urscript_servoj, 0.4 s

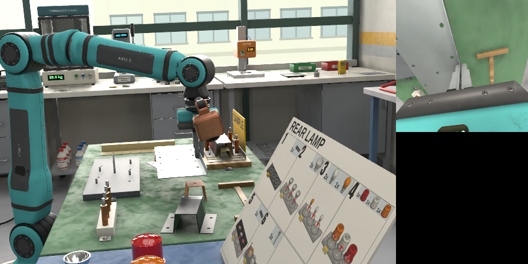R joints 9 -2 103 0 79 64, 626 -92 100, 0 -1 -100, 96 29 -1, 2. Camera 869 -1365 442, -18 96 -21, 98 18 -4
servoj([0.1578, -0.0383, 1.7992, -0.0072, 1.3796, 1.1198])
rq_move(251)

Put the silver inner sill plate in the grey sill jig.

servoj([0.1277, -0.1317, 1.8879, -0.0114, 1.3967, 1.1495])
rq_move(255)
